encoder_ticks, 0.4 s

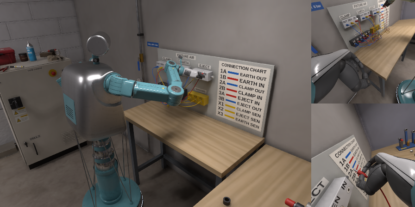R joints 75 41 -59 105 4 -111 153, 625 -343 352, 90 -13 -42, -16 -99 -4, 1, tips 19 35 106, 19 57 108, 6 45 62. L joints -29 58 53 127 104 -81 -1, 307 355 230, -17 -39 -91, -91 41 0, 8, tips 17 -31 106, 18 -63 108, 7 -44 74. Torso joints 315. Base. Camera -462 -1221 790, 56 72 -41, 77 -64 -6
2906,2518,1373,3242,2096,786,3790,1,19,35,106,19,57,108,6,45,62,1718,2708,2651,3495,3232,1130,2040,8,17,-31,106,18,-63,108,7,-44,74,315,0,0,2048

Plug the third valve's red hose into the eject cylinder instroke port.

2962,2496,1390,3169,2264,762,3656,0,19,39,104,19,53,106,6,45,62,1718,2708,2649,3495,3231,1131,2038,8,18,-31,106,18,-63,108,7,-44,74,316,0,0,2048
